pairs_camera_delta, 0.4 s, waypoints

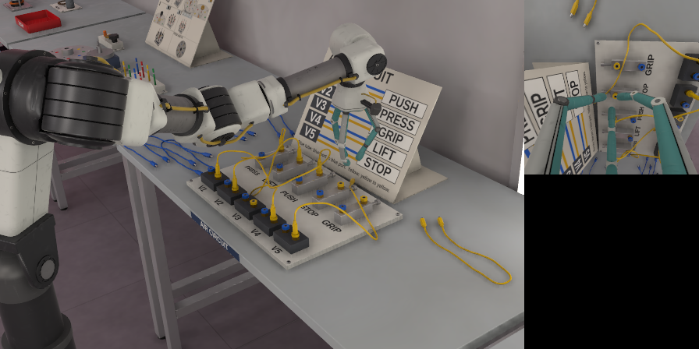R 208 -41 1656, 6 80 60, -99 10 -3, 24, tips 0 -18 199, 16 9 200, -16 9 200. Base. Camera 902, -7 -88 -48

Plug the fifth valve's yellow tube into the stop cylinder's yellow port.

position x=+2 y=+25 z=+10 rotation rx=-1.0 ry=-13.5 rz=-7.2 grip=+1 thumb thumb_x=+0 thumb_y=+0 thumb_z=+0 index index_x=+0 index_y=+0 index_z=+0 middle middle_x=+0 middle_y=+0 middle_z=+0 | base forward=+0 left=+0 turn_left=+0.0
